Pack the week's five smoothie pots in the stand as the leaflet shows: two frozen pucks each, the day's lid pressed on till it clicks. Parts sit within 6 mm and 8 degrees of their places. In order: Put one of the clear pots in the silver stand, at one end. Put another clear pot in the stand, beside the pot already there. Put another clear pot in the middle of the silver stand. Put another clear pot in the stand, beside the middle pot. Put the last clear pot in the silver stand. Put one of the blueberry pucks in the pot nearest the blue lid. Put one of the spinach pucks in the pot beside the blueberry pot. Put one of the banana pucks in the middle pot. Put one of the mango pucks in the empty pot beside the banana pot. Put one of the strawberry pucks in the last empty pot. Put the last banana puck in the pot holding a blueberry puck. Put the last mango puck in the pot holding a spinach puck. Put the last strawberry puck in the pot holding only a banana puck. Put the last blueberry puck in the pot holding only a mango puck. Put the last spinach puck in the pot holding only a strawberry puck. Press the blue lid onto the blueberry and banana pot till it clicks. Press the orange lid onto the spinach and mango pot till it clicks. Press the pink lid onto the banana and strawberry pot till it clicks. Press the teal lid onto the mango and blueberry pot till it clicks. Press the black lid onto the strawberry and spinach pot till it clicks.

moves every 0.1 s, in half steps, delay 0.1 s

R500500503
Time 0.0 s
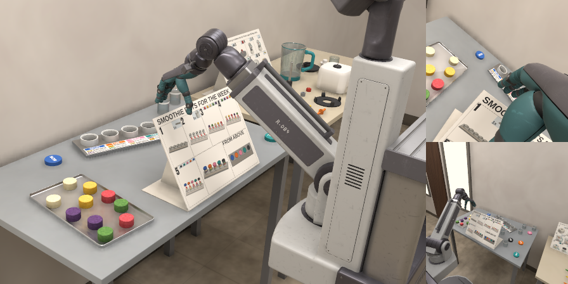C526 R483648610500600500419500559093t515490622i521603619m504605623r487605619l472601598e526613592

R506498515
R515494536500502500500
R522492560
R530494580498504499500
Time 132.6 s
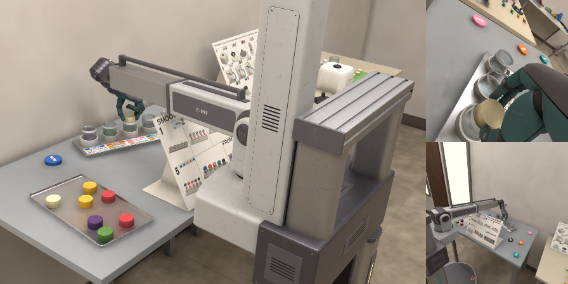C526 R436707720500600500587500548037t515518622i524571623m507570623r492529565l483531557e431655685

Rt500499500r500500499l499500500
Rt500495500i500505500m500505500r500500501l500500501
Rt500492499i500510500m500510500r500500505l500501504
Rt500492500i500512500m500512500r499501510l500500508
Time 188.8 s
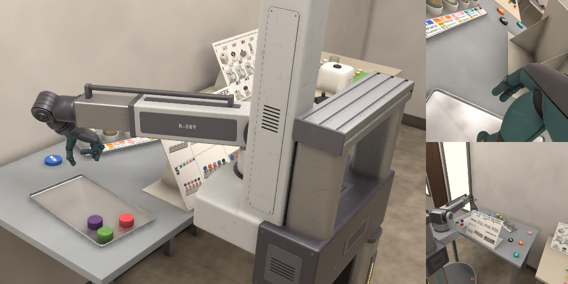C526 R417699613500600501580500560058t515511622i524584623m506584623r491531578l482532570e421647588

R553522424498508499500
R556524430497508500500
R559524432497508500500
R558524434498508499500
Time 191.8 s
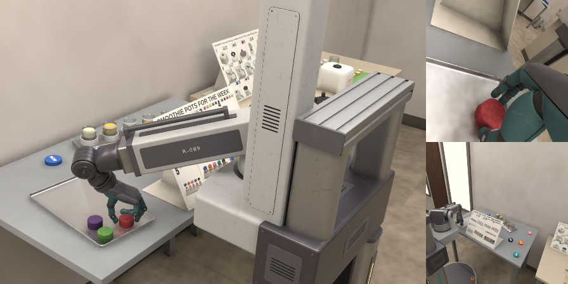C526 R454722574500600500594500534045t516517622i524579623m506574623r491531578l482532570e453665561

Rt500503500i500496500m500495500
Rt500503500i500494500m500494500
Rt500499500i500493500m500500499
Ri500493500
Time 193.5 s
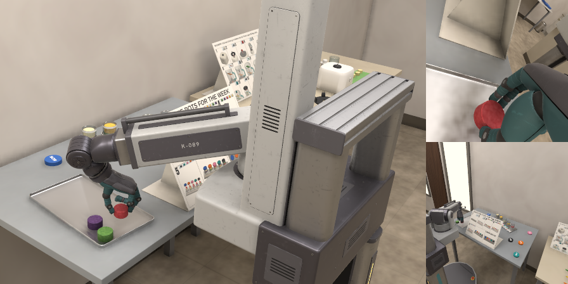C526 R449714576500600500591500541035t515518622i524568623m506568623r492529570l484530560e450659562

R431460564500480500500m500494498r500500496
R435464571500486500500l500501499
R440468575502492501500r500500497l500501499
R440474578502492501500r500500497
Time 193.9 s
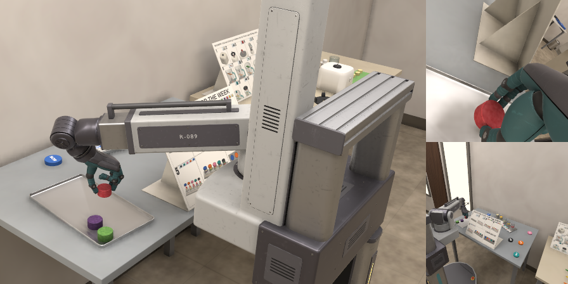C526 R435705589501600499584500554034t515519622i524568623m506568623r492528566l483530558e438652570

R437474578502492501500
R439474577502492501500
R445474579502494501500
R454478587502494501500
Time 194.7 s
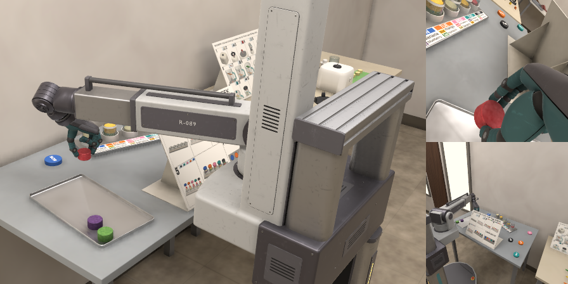C526 R415694623500600499580500560034t515519622i524568623m506568623r492528565l483531557e419643598

R519500602502504501500
R523502600
R525502601503504500500
R524504599501504498500
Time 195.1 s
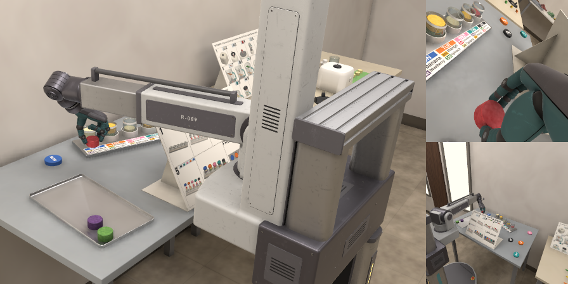C526 R418694645500600499581501558034t515519622i524568623m506568623r492528565l483531557e421643616

R524508599500504500500
R523508597502504501500
R522506602503504500500
R520506600503504500500
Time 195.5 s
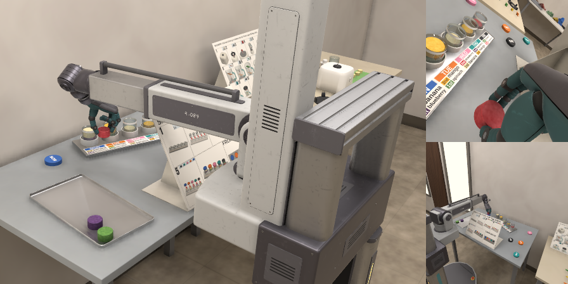C526 R423695665500600499583501556034t515519622i524568623m506568623r492528565l483531557e424644635

R520504600502504501500
R523500597500504500500
R523498595500504500500
R521498593503504500500
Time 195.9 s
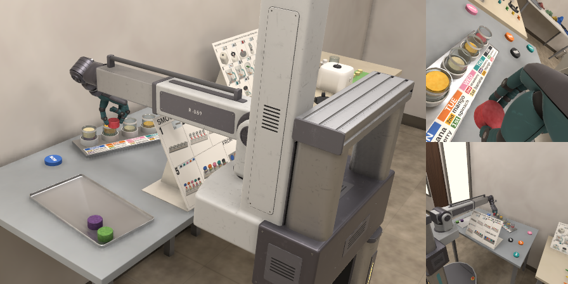C526 R428696687500600499585500553034t515519622i524568623m506568623r492528565l483531557e426645655

R521498596503504500500
R520500595500504500500
R518508591500504500500
R517522582503504500500
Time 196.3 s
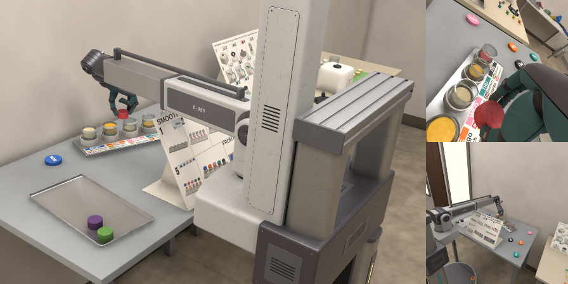C526 R432695707500600499586500550034t515519622i524568623m506568623r492528565l483531557e428644674

R514532561
R507534532
R502526510
R500514500t500511498i500494499r500501498
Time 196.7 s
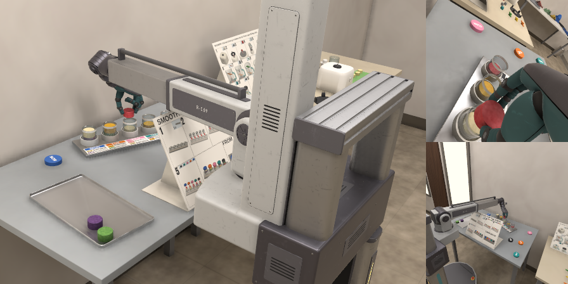C526 R435701721500600500587500549034t515519622i524568623m506568623r492528565l483531557e430650686

Rt499509498i500495499m499496498
hold
Rt500509498
Rt501510498l501500501
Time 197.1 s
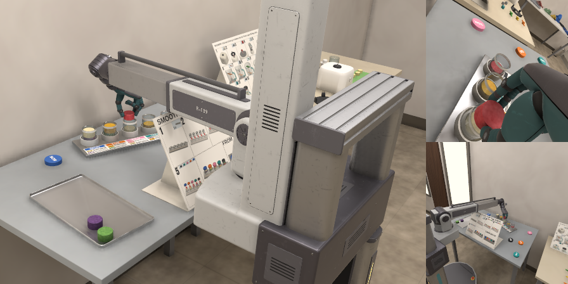C526 R435703721500600500587500549034t514519622i524568623m506568622r492529564l483531557e430651686

hold
R500498500
hold
hold
R500500500
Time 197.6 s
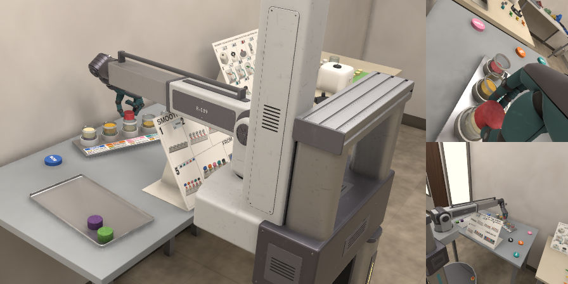C526 R435703720500600500587500549034t514519622i524568623m506568622r492529564l483531557e430651686

hold
Rt502510498
R500504500
R500508500
R502508501499500502500
R502508501
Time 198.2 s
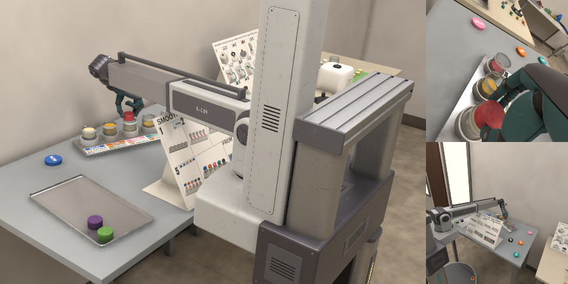C526 R435704720500600500587500549034t514519622i524568623m506568622r492529564l483531557e430652685

R502508501
R500508500
R500508500
R500508500
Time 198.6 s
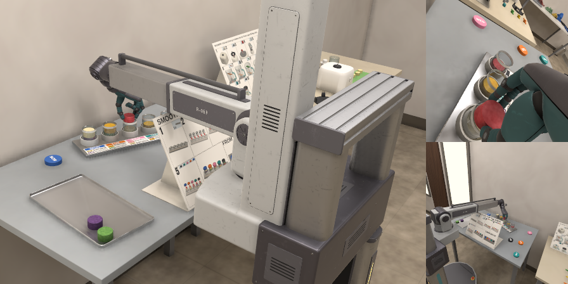C526 R435706720500600500587501549034t514519622i524568623m506568622r492529564l483531557e430653686

R499506502
hold
R500500500
hold
Rt501507499i499496500m500497500r500500499
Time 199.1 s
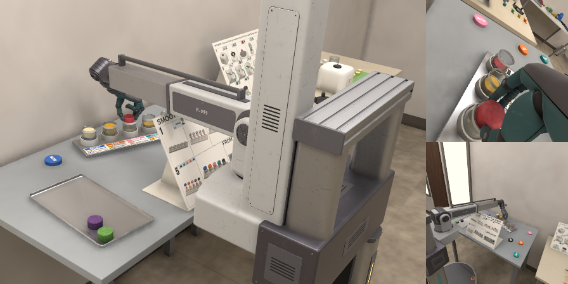C526 R435707720500600500587501549034t514519622i524568623m505568622r492529564l483531557e430654686

Rt500502500i500499500m500499500r500500499
Rt500499500i500500499m500501500r499500500l499500500
Ri500501500r499500500l500500499
Rt500499500i500501500r500500499l501500500
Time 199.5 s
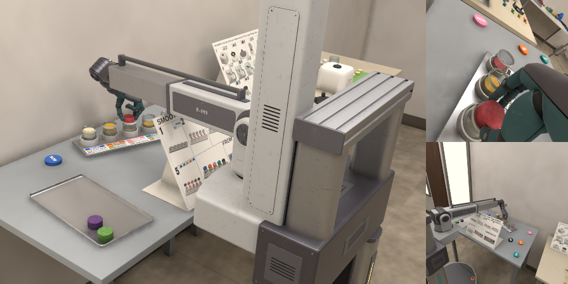C526 R435707720500600500587501549036t514518622i524569623m506569623r492529564l483531557e430654686

Ri500501500m500501500r501500500l501500500
Rt500497500i500503500m500503500
Rt500494500i500508500m500509500r500500503l500500502
Rt501491499i500512500m500512500r499500503l500500508
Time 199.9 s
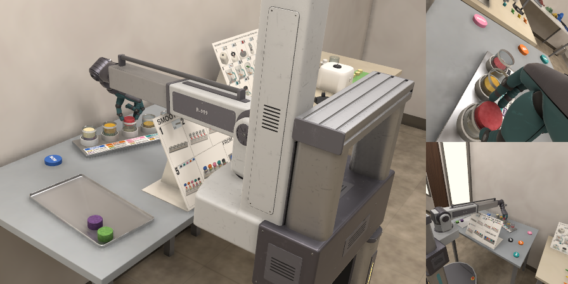C526 R435707720500600500587501549041t514516622i524572623m506572622r493529564l483531556e430654686

Rt501494500i500511500m501511500r499501509l500500506
Rt500498500l499501509
Rt500502500i499503500l500501505
Rt500502500r499501503
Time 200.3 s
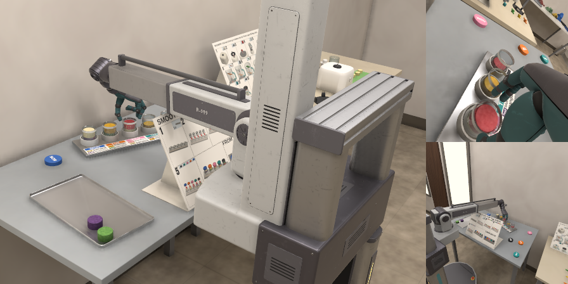C526 R435707720500600500587501549059t515510622i524584623m506583622r492530573l482531565e430654686

Rr499501503l500501502
Rr500501503l500501502
Rr500501503l500501502
Rl500501502
Rl500500503
hold
R500496500
R500478503
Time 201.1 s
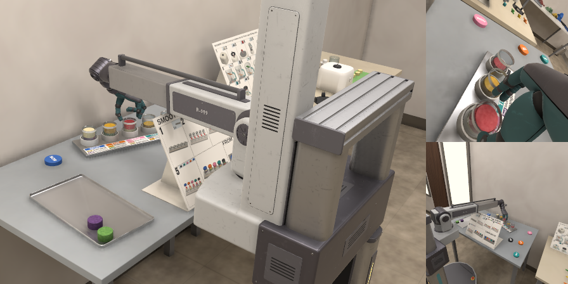C526 R435707720500600500587501549058t515511622i523584623m506584622r491531578l482532570e430654686

R500460497
R494458464
R486468429500498500500
R483480411500496500500
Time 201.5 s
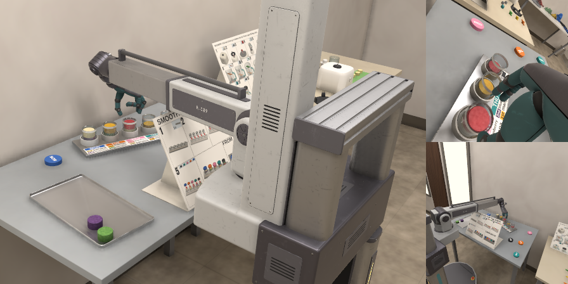C526 R435700717499600500587501549058t515511622i523584623m507584622r491531579l482532570e430649683

R482490407498496499500
R480498408498496499500
R479502407498496499500
R477504405500496500500
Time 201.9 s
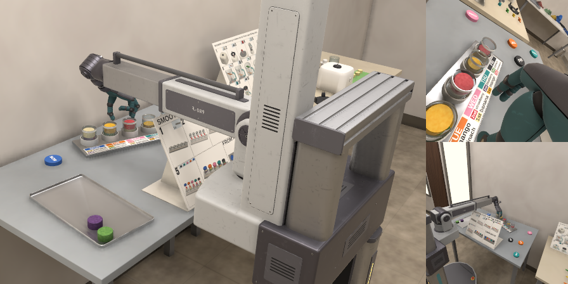C526 R431698697500600500586500551058t515511622i523584623m507584622r491531579l482532570e428646664

R473504404500496500500
R473500402498496499500
R474498403497496500500
R474500403497496500500
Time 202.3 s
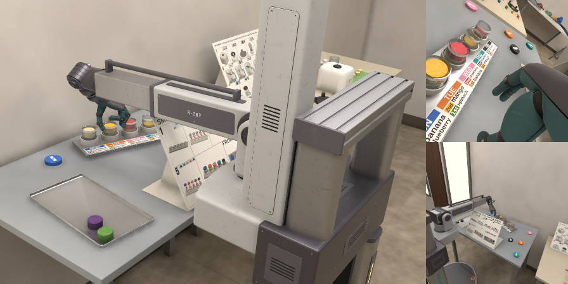C526 R425698676500600501584499554058t515511622i523584623m507584622r491531579l482532570e425647644

R476500401497496500500
R473500402500496500500
R472498406500496500500
R474498406497496500500
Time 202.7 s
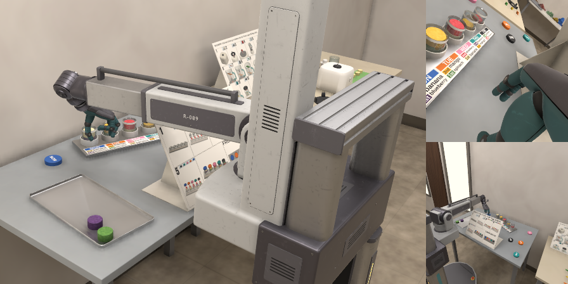C526 R420698654500600501582500557058t515511622i523584623m507584622r491531579l482532570e422647624

R479498404497496500500
R483500405497496500500
R486504405498496499500
R493506406498496499500
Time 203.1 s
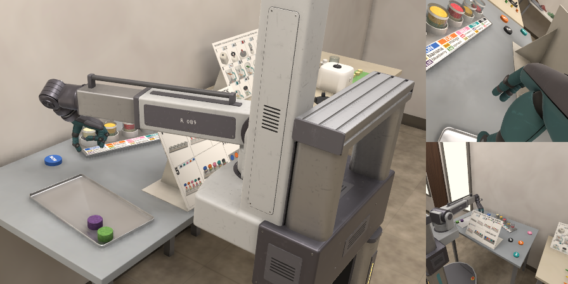C526 R415697633500600500580500559058t515511622i523584623m507584622r491531579l482532570e419646606

R499510408
R504516404
R509522406497504500500
R517524410497506500500
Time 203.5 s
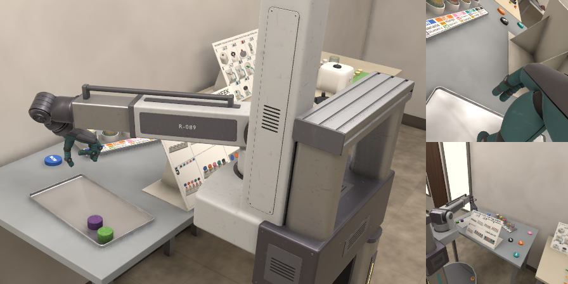C526 R415700612500600501579499561058t515511622i523584623m507584622r491531579l482532570e419648587

R528524414
R532524415497504500500
R533528413498506499500
R532532418498506499500
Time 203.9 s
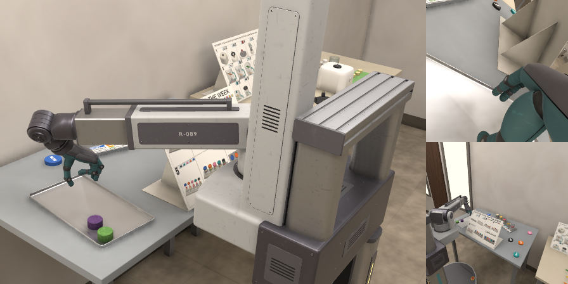C526 R420705592500600500581500558058t515511622i523584623m507584622r491531579l482532570e424652571

R534538422
R541548435497502500500
R547558450
R534552471
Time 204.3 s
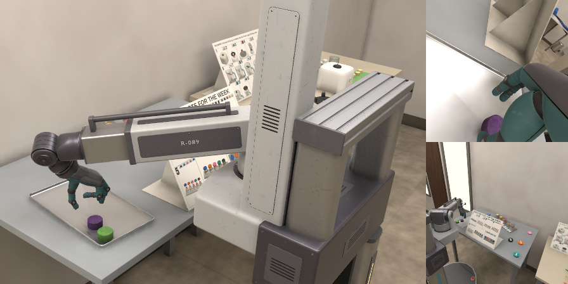C526 R428713574500600501583500556058t515511622i523584623m507584622r491531579l482532570e431659557

R516538487
R503520497
R499506502
hold
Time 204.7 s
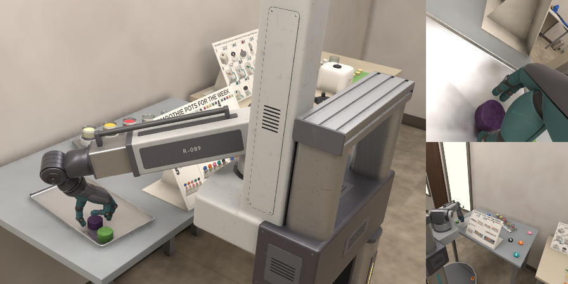C526 R432722570500600500583500556058t515511622i523584623m507584622r491531579l482532570e436666554

hold
hold
hold
R499500504
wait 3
Rt500503500i500498500m500497500
Rt500505500i500496500m500495500
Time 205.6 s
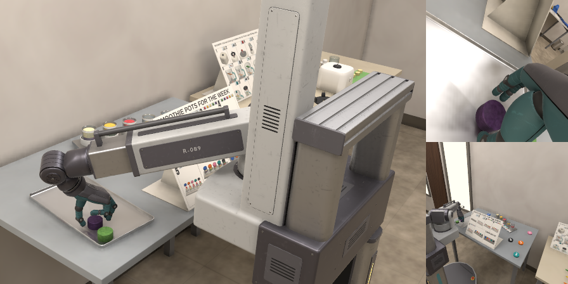C526 R432722570500600500583500556058t515511622i523584623m507584622r491531579l482532570e435666554

hold
Ri500496500m500496500
Ri500496500m500496500
Rt500501500i500496500m500496500
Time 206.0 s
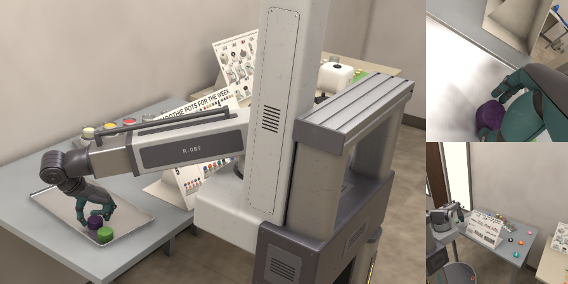C526 R432722570500600500583500556048t515516622i523580623m506578623r491531579l482532570e435666554

Rt500502500i500496500m500496500
Rt500502500i500495500m500496500
Rt500503500i500494500m500496500
Rt500503500i500494500m500496501
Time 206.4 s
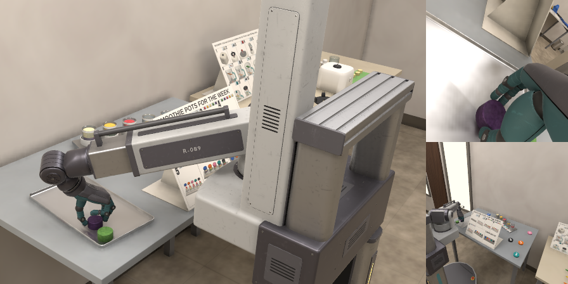C526 R432722570500600500583500556041t515518622i523574623m506574623r491531579l482532570e435666554

Rt500501500i500494500m500501500
Rt500499500i500494500m500501500
R500500503t500505499i500497500m500498499r500500499
Rt501511498i500496499m500494499r500499496l501499498
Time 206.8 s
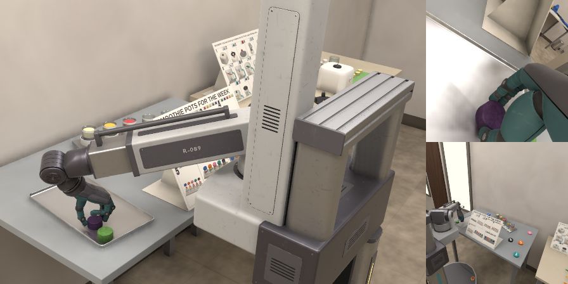C526 R432722570500600500583500556040t515517622i524569623m506573623r491531579l482532570e435666554

Rt501510498i500498499m500495499l501499496
Rt501508498m500498499r500499496
Ri499496499m500497499r500499496l501499496
Rt500508498m500496499r500499496l501500496
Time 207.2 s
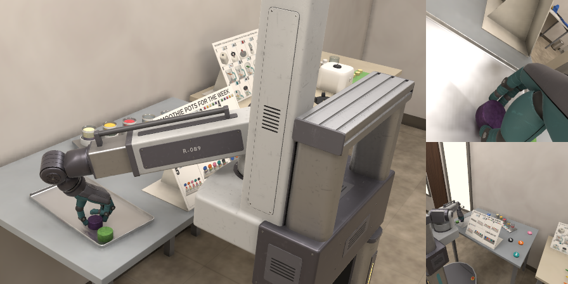C526 R432722570500600500583500556036t516520622i524570623m507572623r491530575l482531566e436666554

Rt500508499i499495499r500499496
Rt500509499m500495499r500499496l501500496
Rr500499496l501500496
R496488505t501510498r500499496
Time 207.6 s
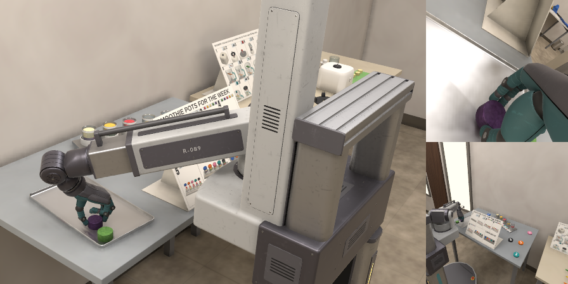C526 R432722570500600500583500556036t515519622i524569623m507571622r492529571l483531561e436666554

R494466508r500499496l501500497
R481450523i499495500r500500496l500500498
R463446547t501511498i499494499r500500496
R452448570t501512498i499493499m499494499l500500499
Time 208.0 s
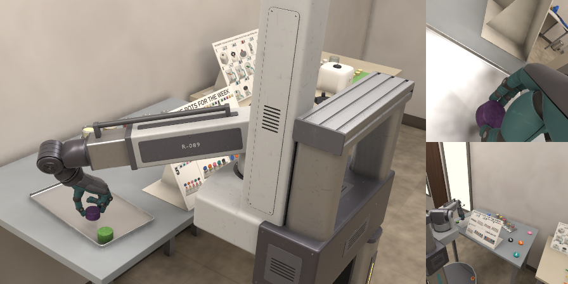C526 R429714573500600499583500556036t516520622i524570623m507571623r492528566l483531558e434661556

R453454581501498498500r500500497
R461458584503496500500m500494498
R467458592502494501500
R471462593502494501500
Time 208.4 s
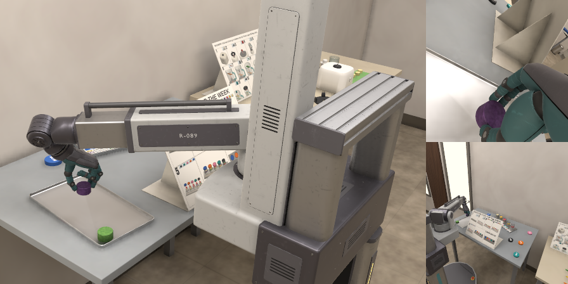C526 R420704590501600500582500557035t516520622i523569623m506571623r492528564l483531556e425652569

R474466593502494501500
R479470594
R489478598502496501500
R499484601
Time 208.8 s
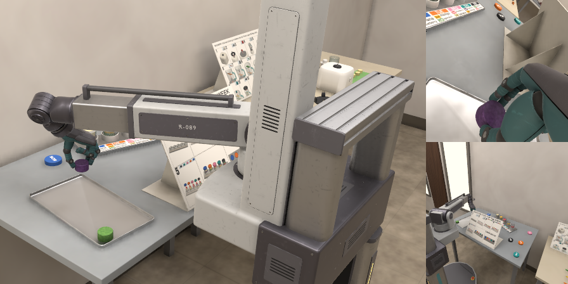C526 R415697610500600499580500560035t516520622i523569623m507571622r492528564l483531556e420646585

R511486603503500500500
R518490603501504498500
R525494601500504500500
R532498599502504501500
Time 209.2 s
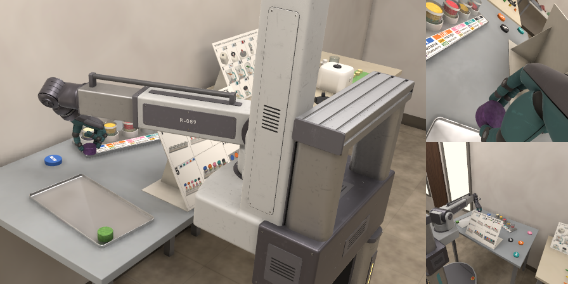C526 R417694632501600499581500559035t516520622i523569623m507571622r492528564l483531556e420643603

R536500598503506500500
R534502596503506500500
R532504599
R532504599500504500500
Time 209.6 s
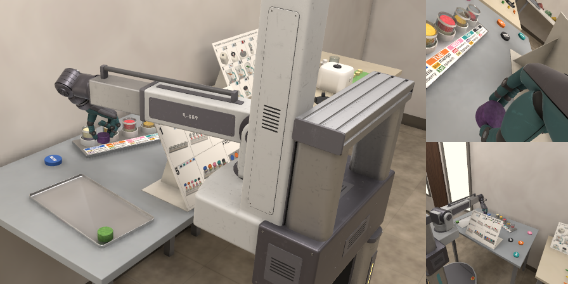C526 R425694653500600500583500556035t516520622i523569623m507571622r492528564l483531556e425643621

R530502598500506500500
R531504597503506500500
R533506595503504500500
R534506596503504500500
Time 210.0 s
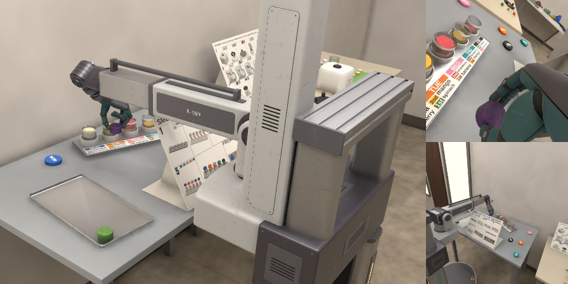C526 R432695674500600500585500553035t516520622i523569623m507571622r492528564l483531556e430644640

R536504598500506500500
R536502600500506500500
R533500598503504500500
R533500595503504500500
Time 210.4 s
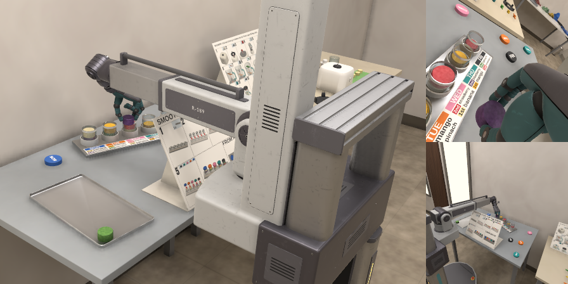C526 R439695695500600499587500549035t516520622i523569623m507571622r492528564l483531556e435644660

R533502595500504500500
R533502595500504500500
R534502599503506500500
R534508596503506500500
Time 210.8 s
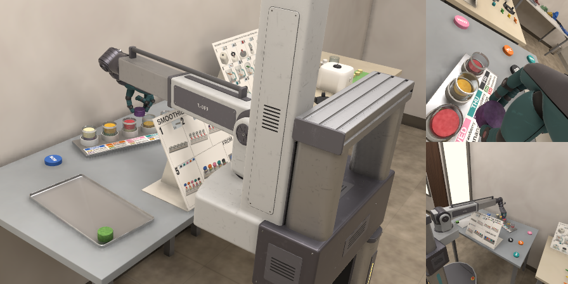C526 R446696716500600499589500546035t516520622i523569623m507571622r492528564l483531556e440645679

R531520591
R522530568500502500500
R509534533
R501526508
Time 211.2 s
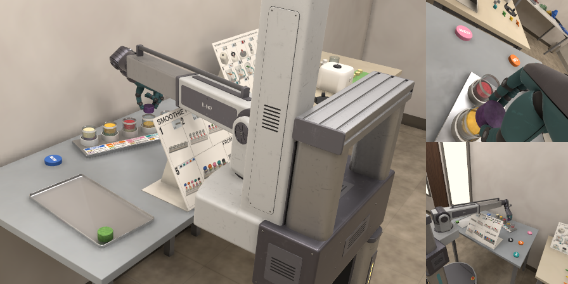C526 R452700733500600499590500544035t516520622i523569623m507571622r492528564l483531556e444648697

R498512499503500500500
R498502499
hold
hold
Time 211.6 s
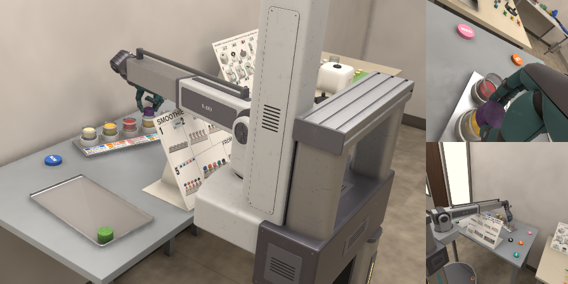C526 R452703733500600500590500544035t516520622i523569623m507571622r492528564l483531556e444651698

hold
hold
R498500499
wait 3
R500500500
R498504499
R498508499
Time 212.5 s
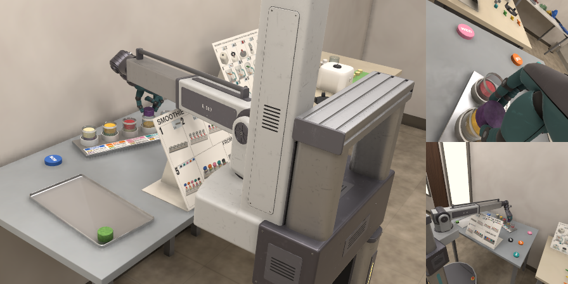C526 R452703733500600500590500544035t516520622i523569623m507571622r492528564l483531556e444651698

R500510497
R500510497499500502500
R498508499
R500508500
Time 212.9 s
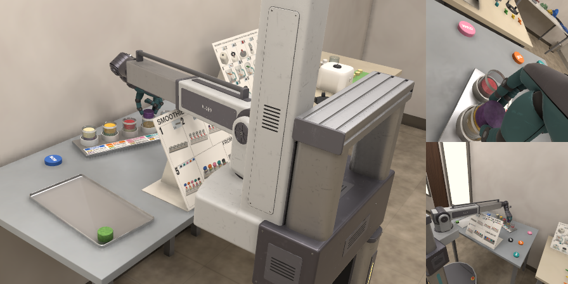C526 R452705732500600500590500544035t516520622i523569623m507571622r492528564l483531556e444653697

R500510500
R500508500t500512497
hold
hold
